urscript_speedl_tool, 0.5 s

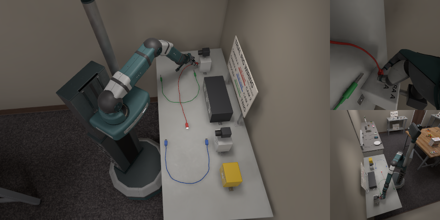R 159 1106 1127, 69 72 6, -10 2 99, 5, tips 15 32 124, 17 58 126, 7 45 63. Base. Camera 2024, -5 84 54, 100 6 0

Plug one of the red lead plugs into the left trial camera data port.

speedl(in_tool([0.010, 0.003, -0.008, -0.01, 0.00, 0.00]), a=5)
rq_move(255)
set_thumb([0.000, 0.000, 0.000])
set_index([0.000, 0.000, 0.000])
set_middle([0.000, 0.000, 0.000])
set_base([0.000, 0.000, 0.000])
